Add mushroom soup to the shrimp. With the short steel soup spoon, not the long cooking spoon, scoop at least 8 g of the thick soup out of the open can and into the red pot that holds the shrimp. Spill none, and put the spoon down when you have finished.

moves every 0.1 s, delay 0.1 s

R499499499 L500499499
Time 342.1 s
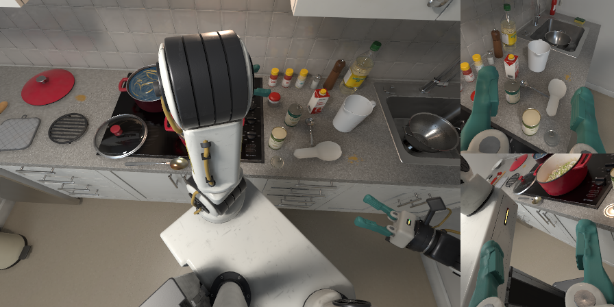C563 R579625278424527559564534569072e582545223 L524605365591525534531516406072e493538292

L509507505496498500500
L523520515490494501500
R500500500 L532530522486492502500
L535535525485491502500
L534537524485490502500
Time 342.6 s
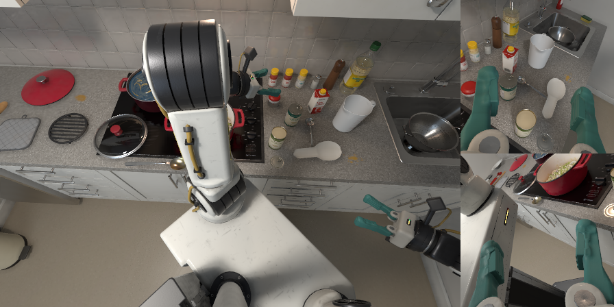C563 R579625278424527559564534569072e582545224 L534614372588531536537503407072e488538299

L533537522484490503500
L532535518486489504500
L534534515489487504500
L535533511491486505500
L535532508493485506500e532512525
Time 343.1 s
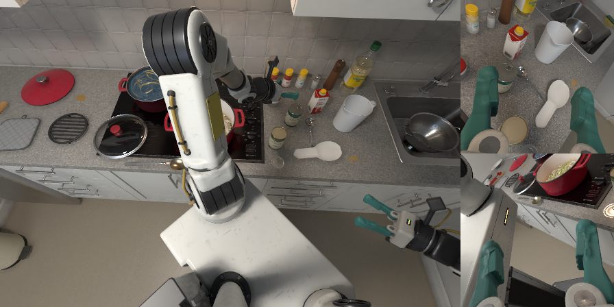C563 R579625278424527559564534569072e583545223 L552633382578544543554484418072e481547320

L533529505496485506500e549507514
L528525501499485507500e557504502
L526523499500485507500e564504492
L526521499500485507500e571507482
R499499498 L527519499501485507500e572511474
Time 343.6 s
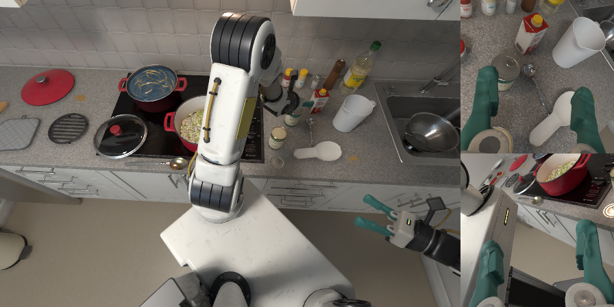C563 R579625278424527559564534569072e582545223 L568648385561555558575486435072e504552326

L529521499501484508500e573520466
L531527499501482508500e576532457
L532531498501481507495e574545450
L532535498501481507500e570562441
L528538498500482505484e561580433
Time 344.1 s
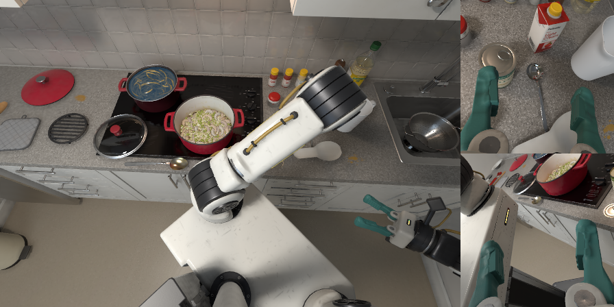C563 R578625278424527559564534569072e582545223 L583663385534561572591497460072e541565309

L524538496500484502500
L522537495500485501479e523611438
L522541493499485500500e502614459
L517540493499486501500
L508526494500491501500
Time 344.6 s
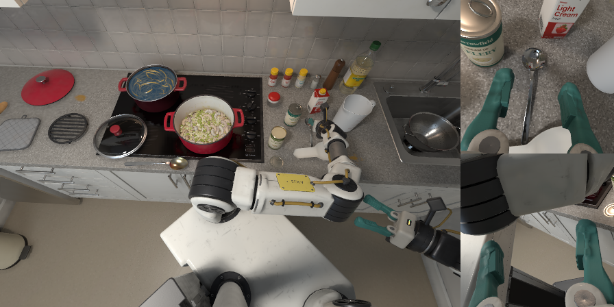C563 R578625278424527559564534569072e581545224 L595684383510564576599500487045e558613282

L501510498
hold
hold
hold
hold
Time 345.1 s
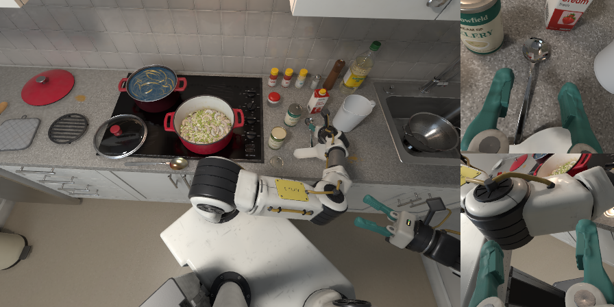C563 R578625278423527559564534569072e582545223 L597688382505564577600501493045e556625281

L498499500
L497499500
hold
hold
R500509513499503498497
R502519527498506496494
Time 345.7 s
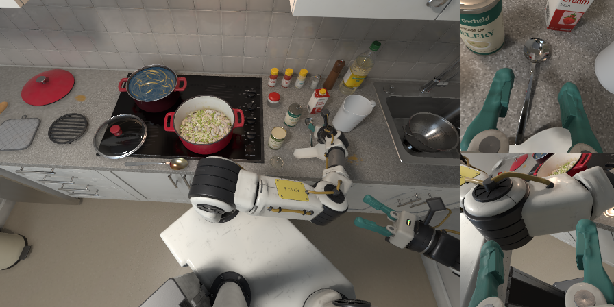C563 R578625278423527559564534569072e582545223 L597688382505564577600501493045e556625281

R503521531497506496500
R502512519498504497504
R500504507
hold
hold
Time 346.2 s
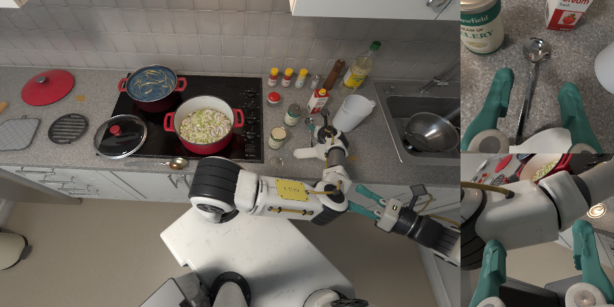C563 R580633288429532563570533563066e587549226 L596689382505564577600501493045e555625281

hold
hold
hold
hold
hold
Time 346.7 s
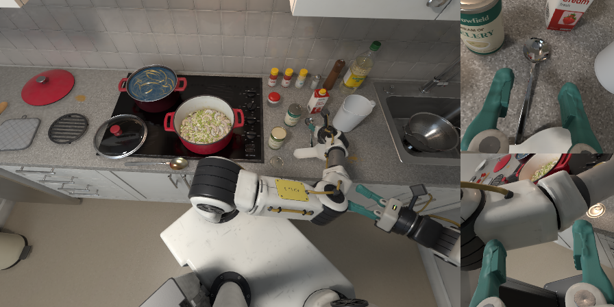C563 R580633288429532563571533563066e587549227 L597688382505564577600501493045e556625281

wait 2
R497499500
R497498500
hold
R498499499
hold
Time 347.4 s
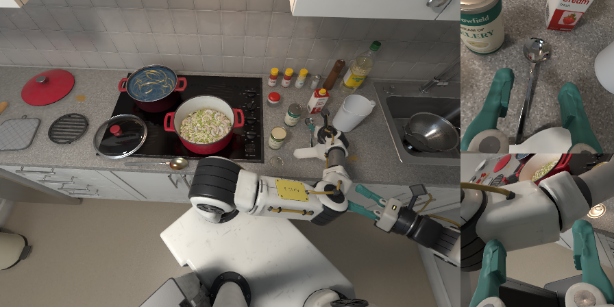C563 R579632288429532563571533563066e586548227 L597688382505564577600501492045e556625281

hold
R509493484500500500506 L499512507498500500491
R518489470 L500523513497500500500
R514491476 L499518511e498506521
R505496491 L499506504499500500500e502494512
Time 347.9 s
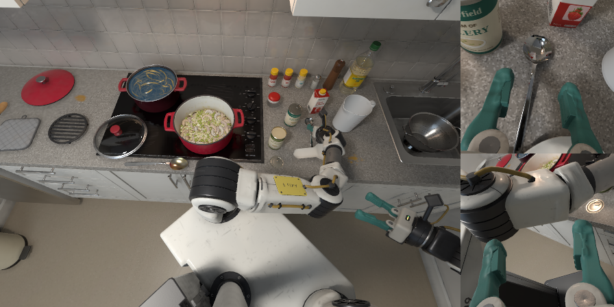C563 R584630280430532563571532563066e585547224 L597694386505566575600501493045e555628286

Le504488508
R501498495 L499502501e502491509
R511493481 L500512503498500500500e498501515
R518490472 L500521506498500500491
R513492480 L499521506498500500500
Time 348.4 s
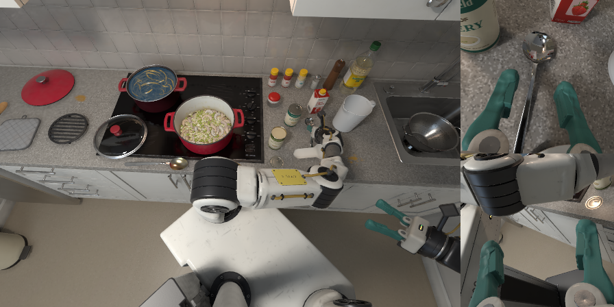C563 R588628274429532563571533563072e584547222 L598699387505567574600501493031e556625291

L498518505
R499499500 L498515504
L498512503500500499500
L499506501
hold
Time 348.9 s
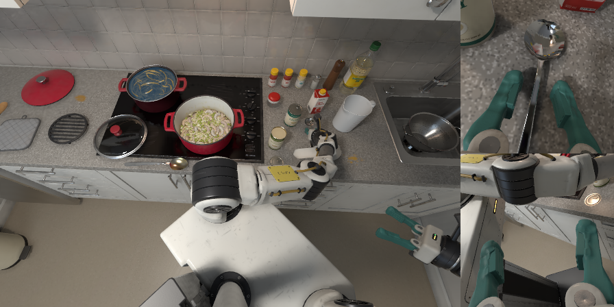C563 R591627271429532563571533563072e584546221 L597707389505568573600501493028e552632298

hold
hold
L499501498
L499502496500500500472
hold
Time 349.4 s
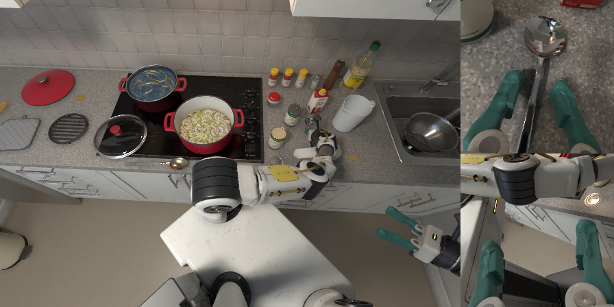C563 R591627271429532563571533563072e584546221 L598708389505568573600500493028e552633299

hold
hold
hold
hold
hold
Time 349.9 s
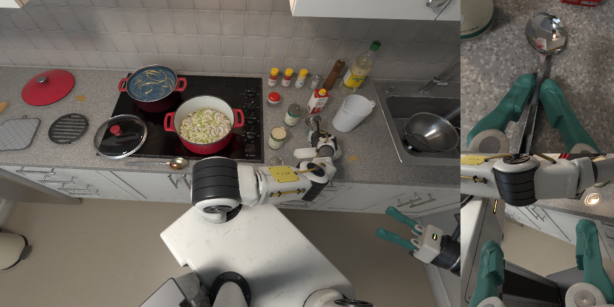C563 R591627271429532563571533563072e584546221 L598708388505568573600501493005e552633298

hold
L498492505
L498483509
L498471506
L498461499
L495456492
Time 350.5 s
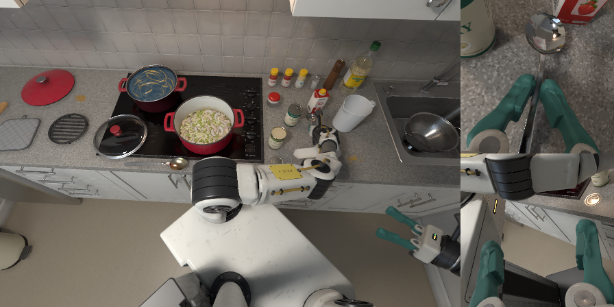C563 R591627271429532563570533563072e584546220 L597700390505568573600500493005e554628298

L490455487
L481461480e508461471
L473468475
L468472470501499500500
L465472467
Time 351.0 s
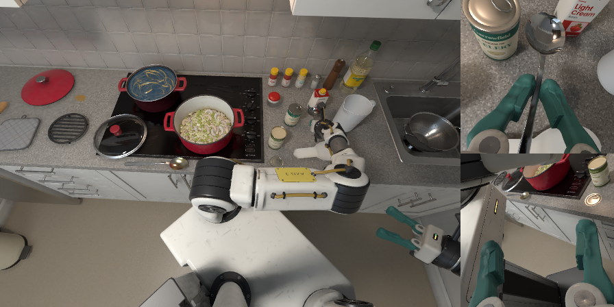C563 R591626271429532563570533563072e583546221 L589680381506568573600500492005e559606284

L464474467
L465475468
L464475468501499501500
L464476470
L475484480
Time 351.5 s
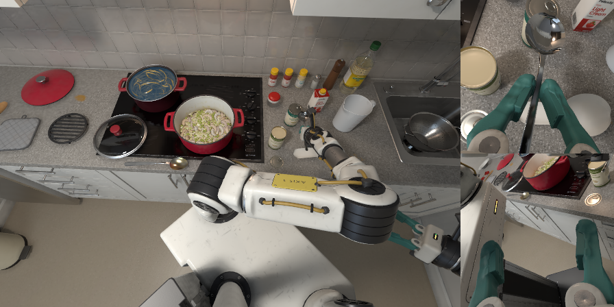C563 R591626271429532563570533563072e584546221 L571667364506567574600500493005e553585269

hold
L497499501
hold
L498500500499500500500
L493500499493500500500
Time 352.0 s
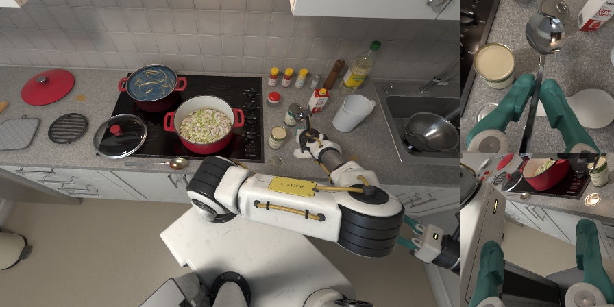C563 R591626271429532563570533563072e584546221 L567664361505567574600501493005e550580264

L488501498486500501500
L486501500482500501500
L486500501481500501500
L487500502481500500500
L488501502481500500500
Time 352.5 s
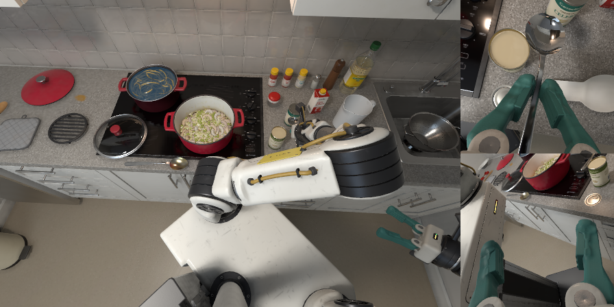C563 R591626271429532563571533563072e584546221 L561665361503585552600501493005e543562285

L488502502481500501500
L487502502481500501500
L486502503481500501500
L486503503481500500500e480495540
L486503503481500500500e480499539
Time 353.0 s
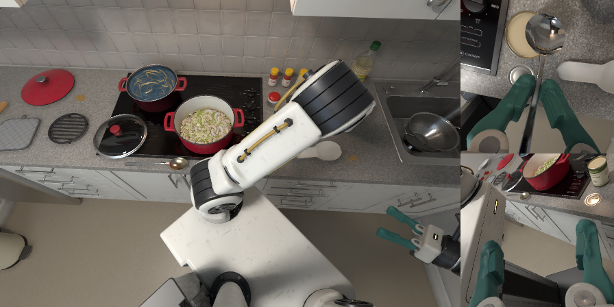C563 R591626271429532563571533563072e584546221 L556667362501597524600501493005e536556302

L487502503483500500500e483502534
L491501501489500500500e490503521
Le496502509
hold
L500499499
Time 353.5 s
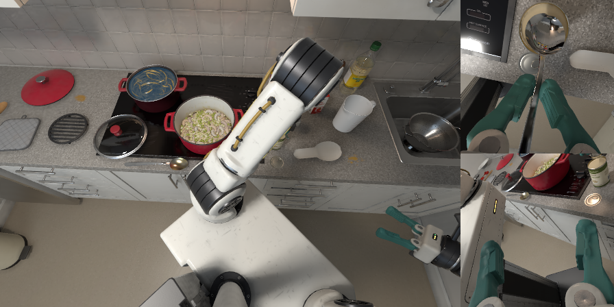C563 R591627271429532563571533563072e584546220 L552668363501600505600500493005e529557315

L500501499
L499509500
L499517500e502510513
L500520500500500500500e500511516
L499519500e500511515
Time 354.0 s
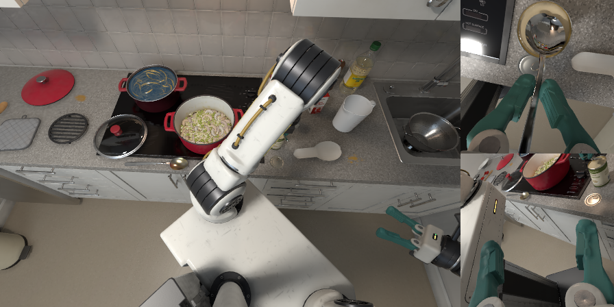C563 R591627271429532563571533563072e584546221 L552673363500600505600500493005e530559318

L498519500e500511514
L497517499502500500500e500510512
L498513499505500499500e504507503
L500509498509500499500e509504494
L500505497513500499500e515501484
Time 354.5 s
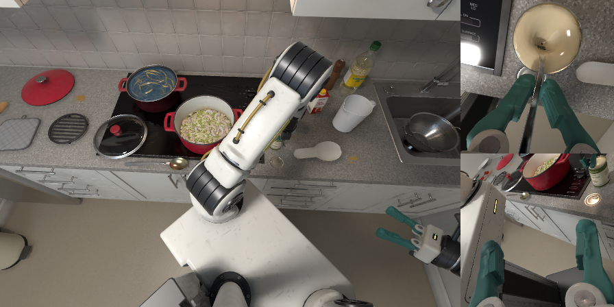C563 R591627271429532563571533563072e584546220 L552682363501600509600500493005e530564323

L500502496516500499500e519500476
L500500496517500499500
L500499495517500500500
L499498496517500500500
L499498497517500499500
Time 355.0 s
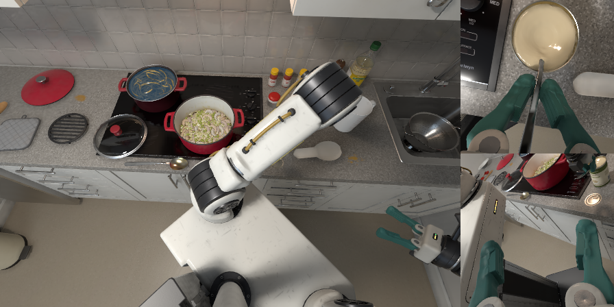C563 R591626271429532563570533563072e584546221 L552684361502593536600500493005e540565312

L499497497518500499500
L498496497518500499500
L499492497517500499500
L499489497517499499500
L498485498516499500500
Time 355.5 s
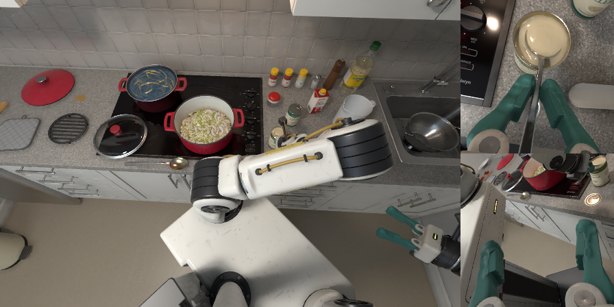C563 R591627271429532563570533563072e584546221 L552682360504579561600500493005e551573290

L498482498515500500500
L499487499510500499500
L499494500
L498499501501500500500
hold
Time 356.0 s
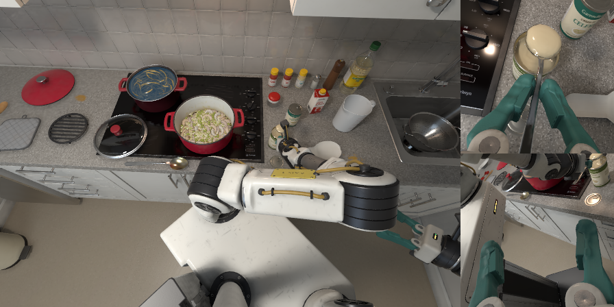C563 R591627271429532563570533563072e584546221 L552676360505567574600500494005e553581273

hold
L499499499
hold
hold
hold
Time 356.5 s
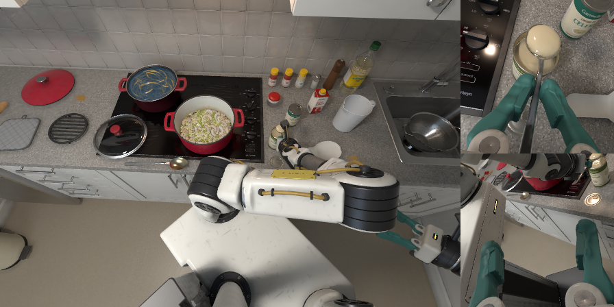C563 R591627271429532563571533563072e584546221 L552676360505567574600501493005e553581272

hold
hold
L480490509502494500500
L462482518504488501500
L452481522505485501500e501497512
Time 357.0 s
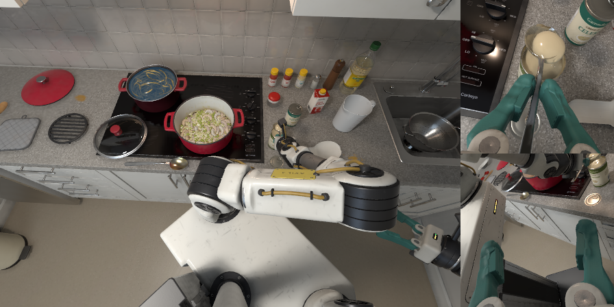C563 R591627271429532563570533563072e584546221 L547674362500566575600501499005e553581272

L450484522505485502500
L448486521505485502500
L448488519504485501500
L450491519504486501500
L451495519504487501500
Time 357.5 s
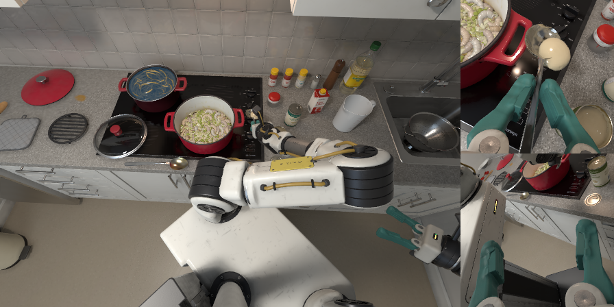C563 R591626271429532563571533563072e584546221 L522667373479560577597502525005e554580281

L451497519505487502500
L451497520505487502500e501512535
L451496521504487501500e498509538
L450495522504487501500e494508540
L450496521504487501500
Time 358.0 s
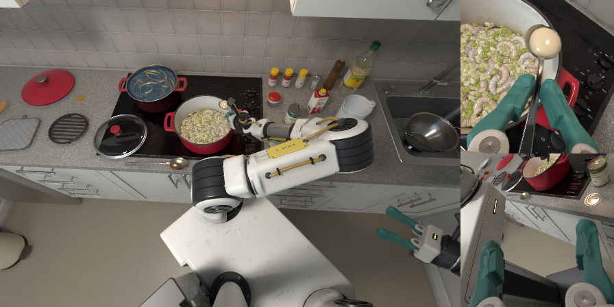C563 R591627271429532563571533563072e584546221 L497665384459554574588502547005e555584299

L454498518506486499500
L472499511513481485500
L490499503522476471500
L499498499527473464500
L499498499528473463500e481476517
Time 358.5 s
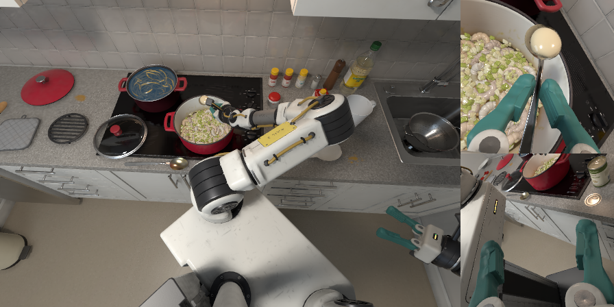C563 R591626271429532563571533563072e584546220 L482665390448550569563467570005e550585314

L499499499528473463500
L499499500528474463500
L499499500528474463500
L499499499528473463500
L499499499528473463500
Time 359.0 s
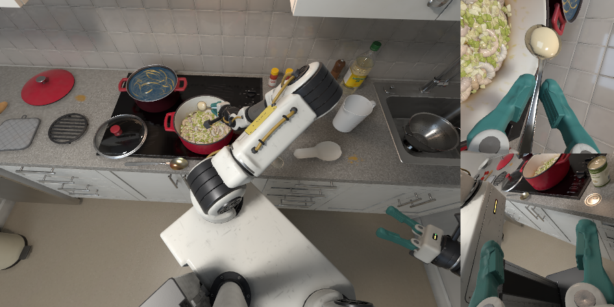C563 R591627271429532563571533563072e584546221 L483665390448550570487415551005e539574323

L500499499528473462500
L500499499528474462500
L499498499526476465500
L499499500517484478500
hold
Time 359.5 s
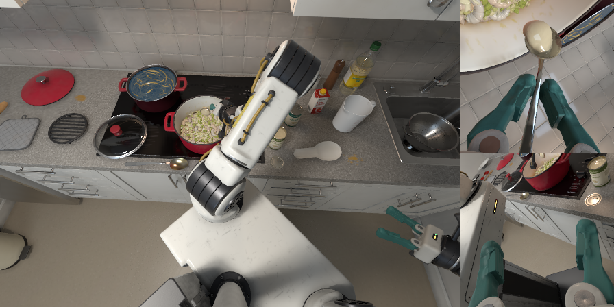C563 R591627271429532563571533563072e584546221 L483665390449550570424436490005e528567329

hold
hold
hold
L499499498
hold
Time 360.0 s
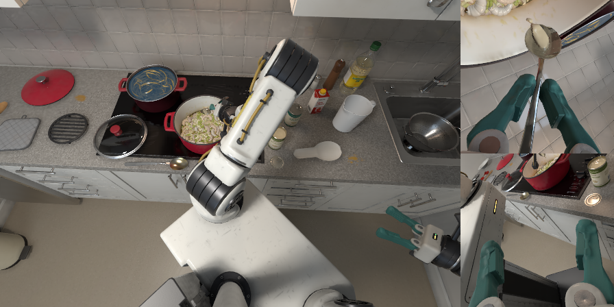C563 R591627271429532563571533563072e584546221 L483665390448550569423438487005e527566330

L500499498
hold
hold
hold
hold
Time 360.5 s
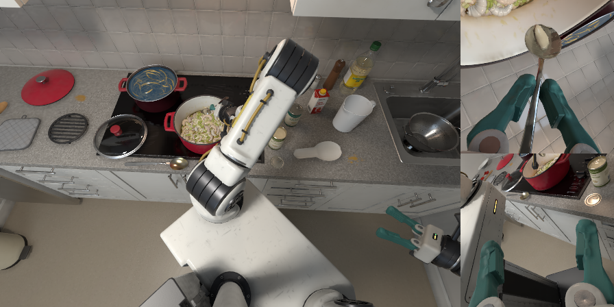C563 R591627271429532563571533563072e584546221 L483665390448550569423438487005e527566329

hold
hold
hold
hold
hold
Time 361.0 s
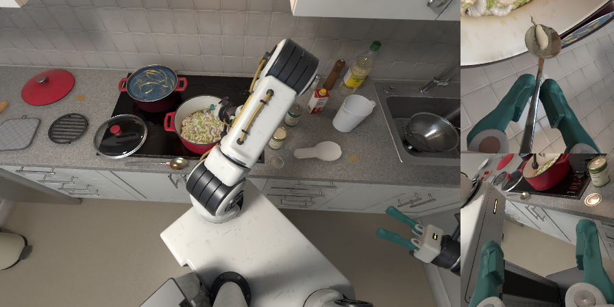C563 R591627271429532563571533563072e584546221 L483665390448550569423438487005e527566329

hold
hold
hold
hold
hold
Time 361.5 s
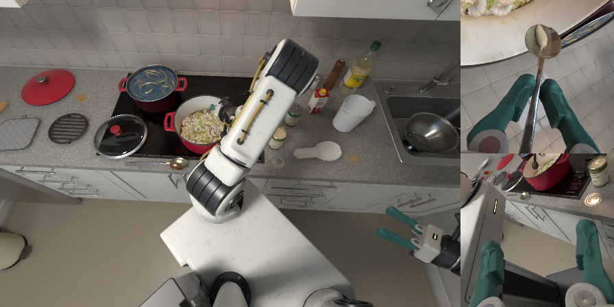C563 R591627271429532563571533563072e584546221 L483665390448550569423438487005e527566329

hold
hold
hold
hold
hold
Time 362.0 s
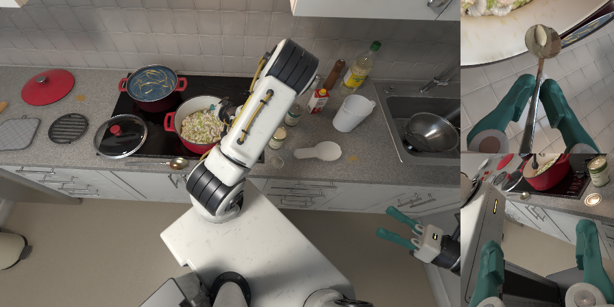C563 R591627271429532563571533563072e584546221 L483665390448550569423438487005e527566329

hold
hold
hold
hold
hold
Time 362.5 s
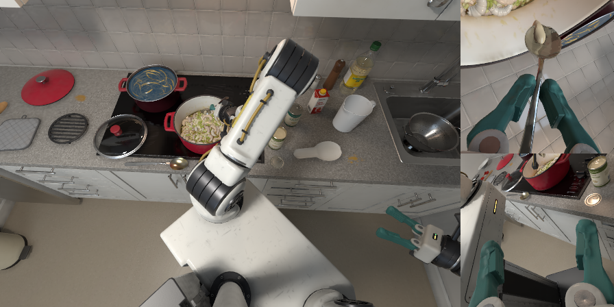C563 R591627271429532563571533563072e584546221 L483665390448550569423438487005e527566329

hold
hold
hold
hold
hold
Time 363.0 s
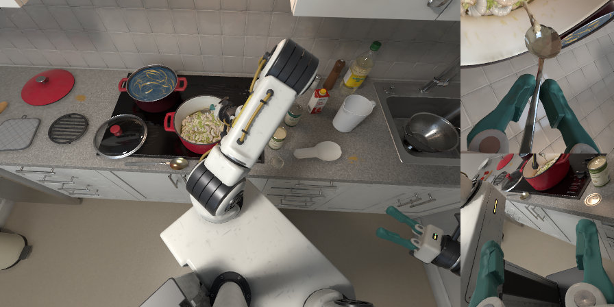C563 R591627271429532563571533563072e584546221 L483665390448550569423438487005e527566329

hold
hold
hold
hold
hold
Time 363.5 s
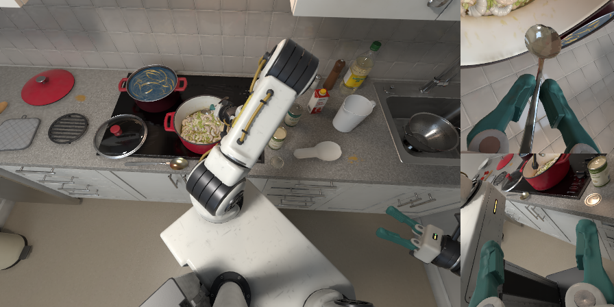C563 R591627271429532563571533563072e584546221 L483665390448550569423438487005e527566329

hold
hold
hold
hold
hold
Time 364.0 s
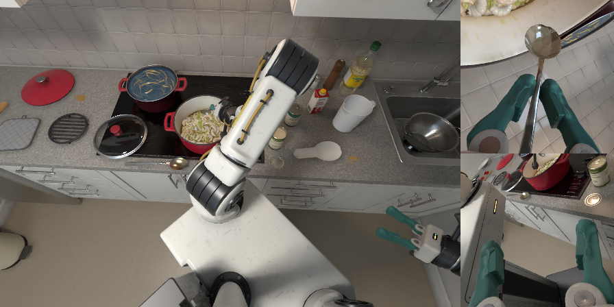C563 R591627271429532563571533563072e584546221 L483665390448550569423438487005e527566329

hold
hold
hold
hold
hold
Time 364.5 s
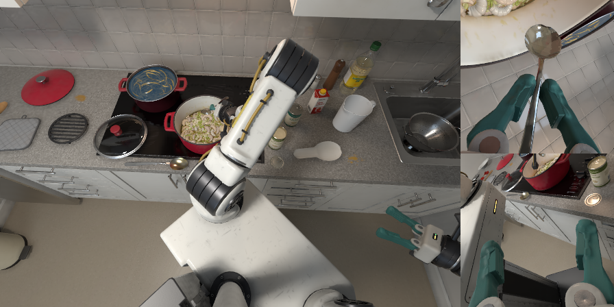C563 R591627271429532563571533563072e584546221 L483665390448550569423438487005e527566329

hold
hold
hold
hold
hold
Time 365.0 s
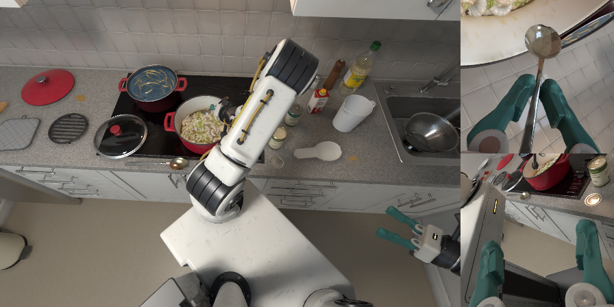C563 R591627271429532563571533563072e584546221 L483665390448550569423438487005e527566329

hold
hold
hold
hold
hold
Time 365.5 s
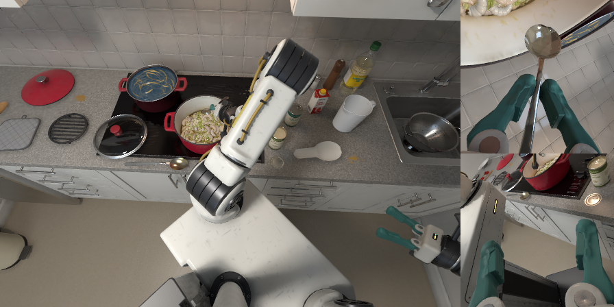C563 R591627271429532563571533563072e584546221 L483665390448550569423438487005e527566329

hold
hold
hold
hold
hold
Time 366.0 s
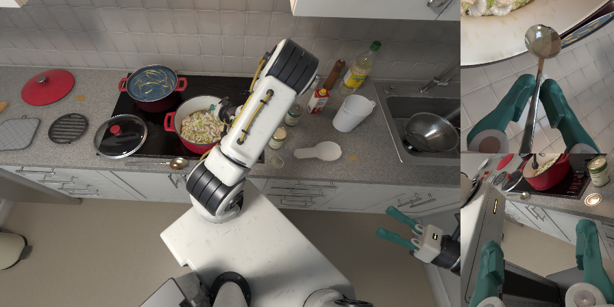C563 R591627271429532563571533563072e584546221 L483665390448550569423438487005e527566329

hold
hold
hold
hold
hold
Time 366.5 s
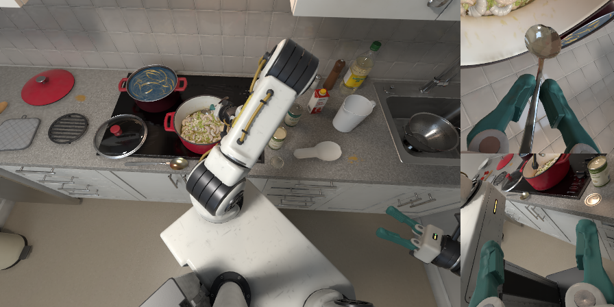C563 R591627271429532563571533563072e584546221 L483665390448550569423438487005e527566329

hold
hold
hold
hold
hold
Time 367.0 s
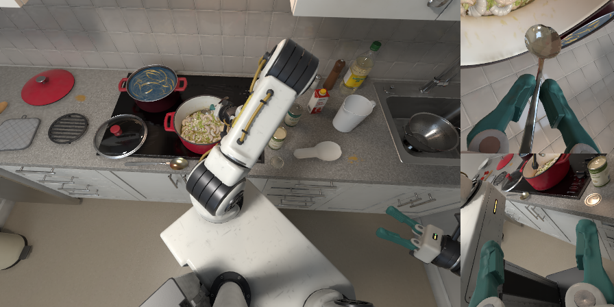C563 R591627271429532563571533563072e584546221 L483665390448550569423438487005e527566329

hold
hold
hold
hold
hold
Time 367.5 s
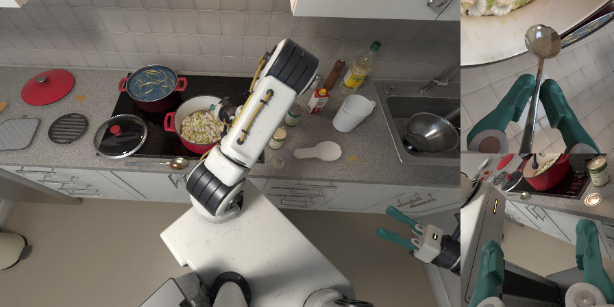C563 R591627271429532563571533563072e584546221 L483665390448550569423438487005e527566329

hold
hold
hold
hold
hold
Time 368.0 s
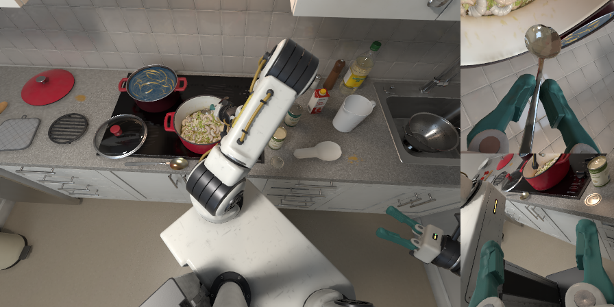C563 R591627271429532563571533563072e584546221 L483665390448550569423438487005e527566329

hold
hold
hold
hold
hold
